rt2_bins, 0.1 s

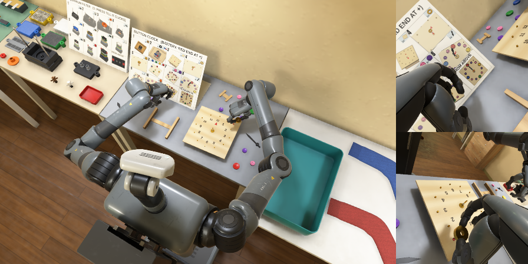R 602 -38 100, 1 -2 -100, -60 80 -2, 11, tips 17 27 108, 25 64 109, 6 44 64, -13 42 57. L 529 330 109, 0 0 -100, -96 27 0, 12, tips 17 -27 107, 26 -66 109, 6 -44 75, -13 -40 67. Base. Camera -41 -221 1283, 38 24 -89, 48 -88 -4

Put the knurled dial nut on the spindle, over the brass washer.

0 114 144 127 128 128 155 255 128 128 128 128 128 128 128 128 128 128 128 128 128 128 128 128 128 128 224 128 128 128 128 128 128 128 128 128 128 128 128 128 128 128
